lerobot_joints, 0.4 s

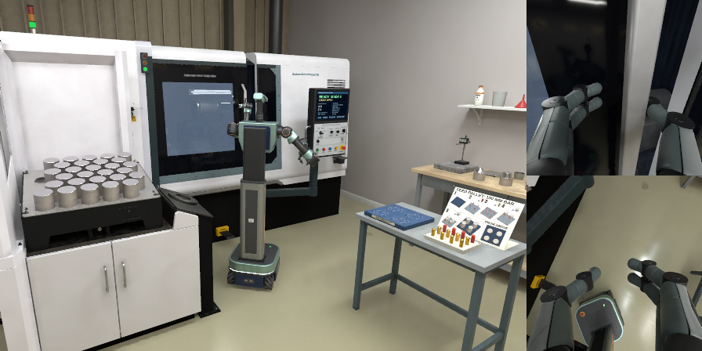R joints -5 46 130 32 -95 136, 456 -382 199, 40 -14 -91, -35 -94 0, 37, tips 0 -28 146, 12 27 146, -12 27 146. L joints 69 -2 83 -33 -68 104, 777 321 702, 88 47 -5, 47 -88 -2, 47, tips 0 39 147, 12 -25 146, -12 -25 146. Torso joints 810. Base. Camera -2892 -652 926, 95 19 -25, 20 -98 2
{"right_j1.pos": -4.8, "right_j2.pos": 46.2, "right_j3.pos": 130.1, "right_j4.pos": 31.5, "right_j5.pos": -95.0, "right_j6.pos": 135.6, "right_grip.pos": 30, "right_thumb_x.pos": 0.0, "right_thumb_y.pos": -27.8, "right_thumb_z.pos": 145.6, "right_index_x.pos": 11.5, "right_index_y.pos": 26.6, "right_index_z.pos": 146.4, "right_middle_x.pos": -11.5, "right_middle_y.pos": 26.6, "right_middle_z.pos": 146.4, "left_j1.pos": 69.1, "left_j2.pos": -2.2, "left_j3.pos": 82.7, "left_j4.pos": -32.9, "left_j5.pos": -67.8, "left_j6.pos": 103.6, "left_grip.pos": 37, "left_thumb_x.pos": 0.0, "left_thumb_y.pos": 39.2, "left_thumb_z.pos": 146.8, "left_index_x.pos": 11.5, "left_index_y.pos": -25.1, "left_index_z.pos": 146.4, "left_middle_x.pos": -11.5, "left_middle_y.pos": -25.0, "left_middle_z.pos": 146.5, "t1.pos": 809.9, "forward.pos": 0.0, "left.pos": 0.0, "turn_left.pos": 0.0}

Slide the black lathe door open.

{"right_j1.pos": -4.7, "right_j2.pos": 46.2, "right_j3.pos": 129.8, "right_j4.pos": 31.6, "right_j5.pos": -94.8, "right_j6.pos": 135.5, "right_grip.pos": 30, "right_thumb_x.pos": 0.0, "right_thumb_y.pos": -28.3, "right_thumb_z.pos": 145.9, "right_index_x.pos": 11.5, "right_index_y.pos": 27.0, "right_index_z.pos": 146.4, "right_middle_x.pos": -11.5, "right_middle_y.pos": 27.0, "right_middle_z.pos": 146.4, "left_j1.pos": 68.8, "left_j2.pos": 7.7, "left_j3.pos": 95.8, "left_j4.pos": -30.6, "left_j5.pos": -81.0, "left_j6.pos": 100.7, "left_grip.pos": 6, "left_thumb_x.pos": 0.0, "left_thumb_y.pos": -0.3, "left_thumb_z.pos": 135.5, "left_index_x.pos": 11.5, "left_index_y.pos": -25.5, "left_index_z.pos": 146.5, "left_middle_x.pos": -11.5, "left_middle_y.pos": -25.4, "left_middle_z.pos": 146.5, "t1.pos": 810.3, "forward.pos": 0.1, "left.pos": -0.1, "turn_left.pos": 0.0}
